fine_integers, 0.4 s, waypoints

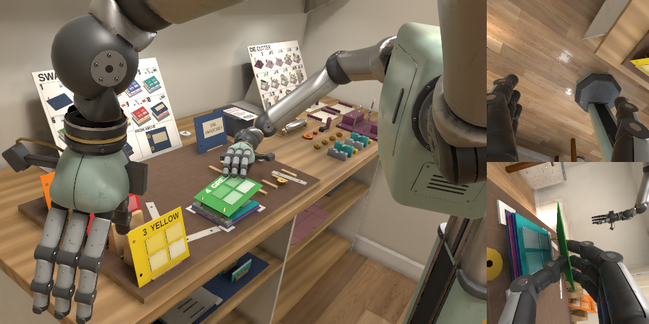R 420 -226 84, -3 100 -3, 14 3 99, 0, tips 0 -8 144, 23 7 147, 0 8 147, -23 6 146. L 494 402 269, 0 0 -100, 0 -100 0, 126, tips 0 76 145, 23 -74 147, 0 -74 147, -23 -74 147. Base. Camera 307 786 610, 9 -90 -43, -98 -16 14
42016,-22606,8423,-1208,-21673,-21092,0,0,-814,14401,2303,701,14673,0,775,14660,-2303,630,14621,49432,40238,26915,31410,1,-30,12610,0,7574,14486,2303,-7409,14653,0,-7409,14653,-2303,-7409,14653,0,0,0

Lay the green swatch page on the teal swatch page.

42092,-22743,7934,-1120,-22791,-19716,0,0,235,13951,2303,-183,14283,0,73,14398,-2303,16,14333,49427,40259,26909,31407,1,-15,12610,0,7575,14486,2303,-7410,14652,0,-7410,14652,-2303,-7410,14652,1,-6,4
